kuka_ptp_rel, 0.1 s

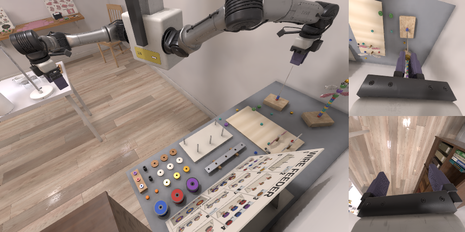R joints 95 21 -72 84 -88 110 -116, 559 -81 1087, 0 0 -100, 0 100 0, 94. L joints 148 50 56 94 57 74 101, -121 718 1060, 0 0 -100, -95 32 0, 12. Torso joints 329. Base. Camera 693 727 1450, -50 -48 -72, -61 79 -10

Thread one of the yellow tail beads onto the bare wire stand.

L: PTP_REL {A1 -0.06, A2 0.17, A3 0.28, A4 0.15, A5 0.18, A6 -0.34, A7 -0.11}
L: GRIP(8.7)
